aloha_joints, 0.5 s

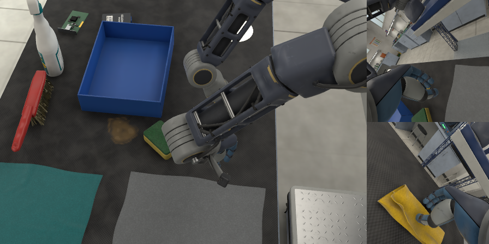R joints 9 66 22 88 -18 64 -161, 631 -100 16, 6 0 -100, -100 0 -6, 27, tips 12 19 104, 18 59 105, 3 59 105, -11 59 102. L joints 8 48 0 91 27 71 -150, 656 129 152, 0 0 -100, 59 81 0, 12, tips 13 -27 105, 18 -52 105, 4 -52 105, -11 -52 102. Torso joints 666. Camera 698 624 953, 5 -59 -80, -99 -11 1
[0.137, 0.843, 0.002, 1.581, 0.473, 1.235, -2.613, 0.15, 0.013, -0.027, 0.105, 0.018, -0.052, 0.105, 0.004, -0.052, 0.105, -0.011, -0.052, 0.102, 0.165, 1.151, 0.380, 1.534, -0.318, 1.113, -2.805, 0.33, 0.012, 0.019, 0.104, 0.018, 0.059, 0.105, 0.003, 0.059, 0.105, -0.011, 0.059, 0.102, 0.666]

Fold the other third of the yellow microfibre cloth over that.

[0.137, 0.843, 0.002, 1.580, 0.473, 1.236, -2.612, 0.15, 0.013, -0.027, 0.105, 0.018, -0.052, 0.105, 0.004, -0.052, 0.105, -0.010, -0.052, 0.102, 0.163, 1.164, 0.377, 1.527, -0.321, 1.108, -2.805, 0.22, 0.012, 0.024, 0.104, 0.018, 0.055, 0.105, 0.003, 0.054, 0.105, -0.011, 0.054, 0.102, 0.666]
